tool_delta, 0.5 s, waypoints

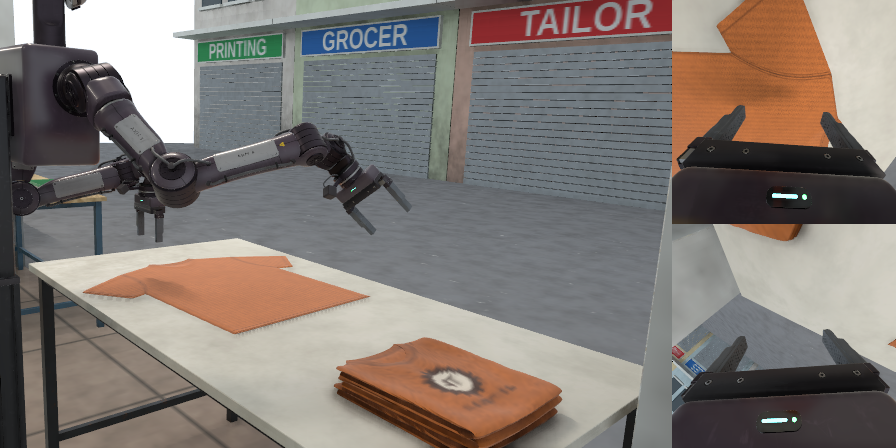R 131 226 1380, 71 71 4, -61 58 55, 110. L -548 379 1798, 0 100 0, -68 0 74, 110. Base. Camera 524, 1 18 98, 100 -5 0

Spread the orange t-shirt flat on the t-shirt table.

R621404476509545514500 L500500500500500500500 B500500500
